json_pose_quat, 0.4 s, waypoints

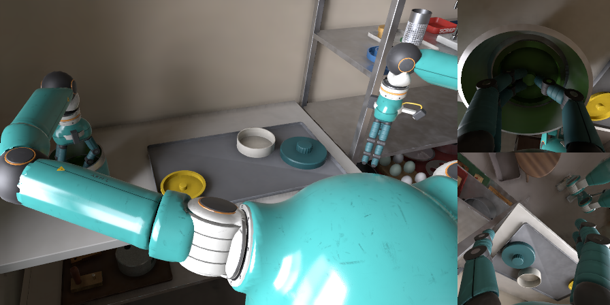R 377 -251 986, 0 0 -100, -76 64 0, 126, tips 0 -75 146, 12 74 147, -12 74 147. L 523 510 910, 1 0 -100, 35 -94 1, 11, tips 0 10 144, 12 -18 146, -12 -18 145. Base. Camera -294 301 1534, 78 -18 -60, -21 -98 2
{"right": {"position": [0.377, -0.251, 0.986], "rotation": [0.002, 0.421, -0.907, 0.001], "gripper": 0.126, "thumb": [0.000, -0.075, 0.146], "index": [0.012, 0.074, 0.147], "middle": [-0.012, 0.074, 0.147]}, "left": {"position": [0.523, 0.510, 0.910], "rotation": [0.003, 0.984, 0.177, 0.005], "gripper": 0.011, "thumb": [0.000, 0.010, 0.144], "index": [0.012, -0.018, 0.146], "middle": [-0.012, -0.018, 0.145]}, "base": [0.000, 0.000, 0.000]}

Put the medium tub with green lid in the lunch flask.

{"right": {"position": [0.378, -0.250, 0.986]}, "left": {"position": [0.521, 0.512, 0.910], "rotation": [0.004, 0.984, 0.177, 0.004], "gripper": 0.014, "thumb": [0.000, 0.012, 0.145], "index": [0.012, -0.021, 0.146], "middle": [-0.012, -0.021, 0.146]}}
